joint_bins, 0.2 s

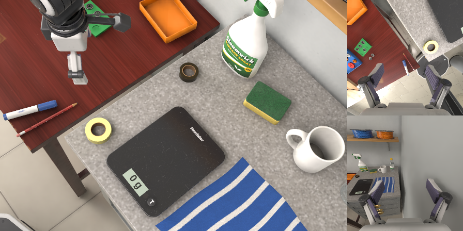R joints 163 24 122 115 -37 17, 605 -216 454, 79 58 -21, 60 -79 9, 96. L joints 167 75 122 -90 -70 40, 402 493 150, 5 6 -100, 11 -99 -5, 96. Torso joints 741. Camera 570 84 829, 3 41 -91, 99 9 8

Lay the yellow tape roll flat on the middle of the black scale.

128 128 128 128 128 128 255 113 115 146 100 147 180 255 128
